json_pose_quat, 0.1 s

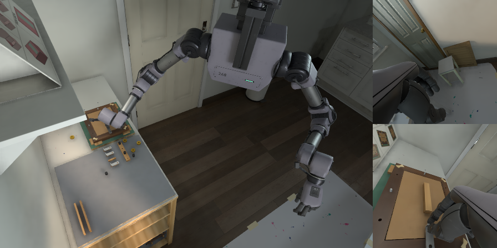R 198 -654 67, 4 -10 -99, -92 -39 0, 0, tips 14 39 124, 21 51 126, 5 45 66, -12 42 59, -27 39 53. L 401 401 202, 1 -1 -100, -100 1 -1, 34, tips 15 -23 124, 23 -71 125, 5 -71 125, -11 -40 66, -27 -38 60. Base. Camera 973 2 1142, -66 -15 -73, -31 95 8
{"right": {"position": [0.198, -0.654, 0.067], "rotation": [0.029, 0.831, -0.554, 0.046], "gripper": 0.000, "thumb": [0.014, 0.039, 0.124], "index": [0.021, 0.051, 0.126], "middle": [0.005, 0.045, 0.066], "ring": [-0.012, 0.042, 0.059], "little": [-0.027, 0.039, 0.053]}, "left": {"position": [0.401, 0.401, 0.202], "rotation": [0.001, 0.705, -0.709, 0.004], "gripper": 0.034, "thumb": [0.015, -0.023, 0.124], "index": [0.023, -0.071, 0.125], "middle": [0.005, -0.071, 0.125], "ring": [-0.011, -0.040, 0.066], "little": [-0.027, -0.038, 0.060]}, "base": [0.000, 0.000, 0.000]}

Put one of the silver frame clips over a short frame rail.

{"right": {"position": [0.200, -0.653, 0.067], "thumb": [0.018, 0.045, 0.122], "index": [0.020, 0.045, 0.124], "middle": [0.005, 0.045, 0.065], "little": [-0.028, 0.040, 0.053]}, "left": {"position": [0.402, 0.401, 0.202], "middle": [0.005, -0.071, 0.124], "little": [-0.027, -0.038, 0.059]}}
